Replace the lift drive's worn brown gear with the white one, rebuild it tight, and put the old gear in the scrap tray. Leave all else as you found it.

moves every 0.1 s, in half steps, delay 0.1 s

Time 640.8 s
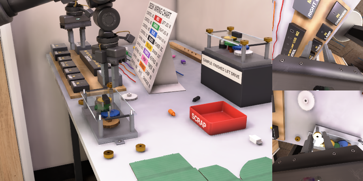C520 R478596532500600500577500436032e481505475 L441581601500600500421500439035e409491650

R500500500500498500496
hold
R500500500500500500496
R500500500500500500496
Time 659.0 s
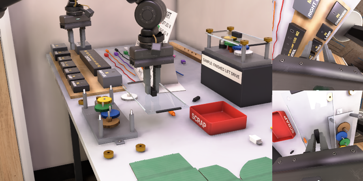C520 R512588490499600500406500465013e476497445 L441581601500600500421500439035e409491650

R515544493
R508554497e514542499
R502556500e514550497
R498558500
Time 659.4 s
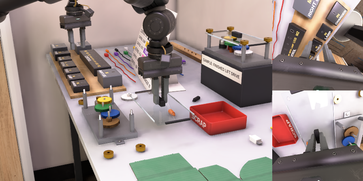C520 R517596489500600500406500465013e479503446 L441581601500600500421500439035e409491650

R498554500
R498544500
R500530502
R498516502
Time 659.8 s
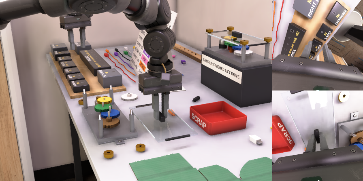C520 R517607489500600500406500465013e481511446 L441581601500600500421500439035e409491650

hold
hold
hold
hold
R500500500
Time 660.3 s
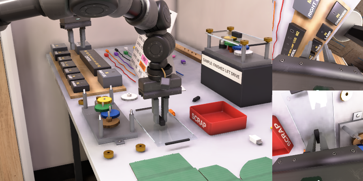C520 R517609489500600500406500465013e481513446 L441581601500600500421500439035e409491650

R500502500
R500504500
R500504500
R500506500
R500506500
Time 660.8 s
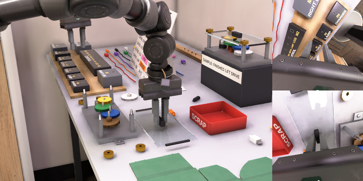C520 R517610489500600500406500465013e482513447 L441581601500600500421500439035e409491650

R500506500
R500504500
R500506500
R500506500
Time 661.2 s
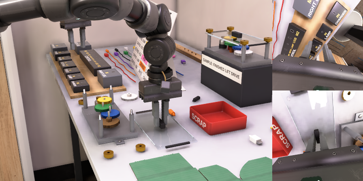C520 R517612489500600500406500465013e482514447 L441581601500600500421500439035e409491650

R500506500
R500504500
R500504500
R500506500
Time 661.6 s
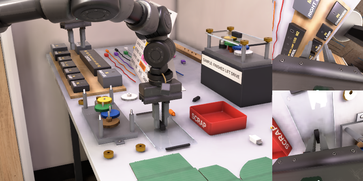C520 R517613489500600500406500465013e482515447 L441581601500600500421500439035e409491650

R500506500
R500506500
R500506500
R500498500
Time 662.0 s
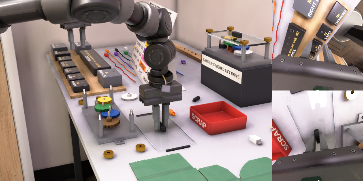C520 R517614489500600500406500465014e482516447 L441581601500600500421500439035e409491650

hold
hold
hold
hold
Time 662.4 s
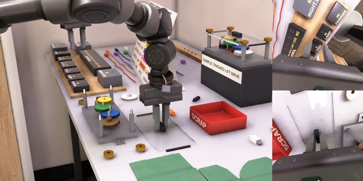C520 R517614489500600500406500465013e482516447 L441581601500600500421500439035e409491650

hold
R498500500500500500519
hold
hold
hold
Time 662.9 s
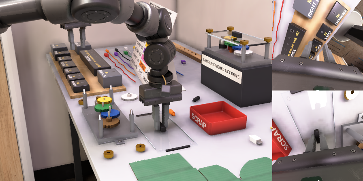C520 R517614489500600500406500465025e482516447 L441581601500600500421500439035e409491650

hold
hold
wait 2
R500486500500500500528
R500468500
